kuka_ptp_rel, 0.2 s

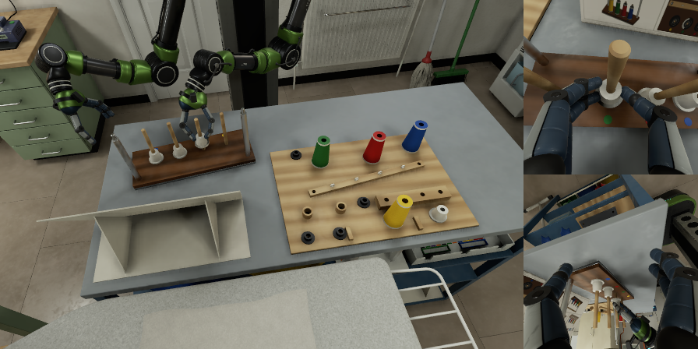R joints 70 21 103 46 -104 159, 345 -602 96, 14 39 -91, -94 33 0, 110, tips 0 -65 146, 12 62 147, -12 63 147. L joints -63 17 97 -13 -57 137, 457 -278 81, 71 -1 -70, 0 -100 1, 24, tips 0 21 146, 12 -20 147, -12 -21 146. Torso joints 597. Base. Camera 1207 -209 813, -59 10 -80, 21 98 -4

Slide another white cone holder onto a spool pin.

R: GRIP(110.3)
L: PTP_REL {A1 -0.08, A2 -0.54, A3 -1.22, A4 -0.73, A5 1.74, A6 0.71}
L: GRIP(9.3)
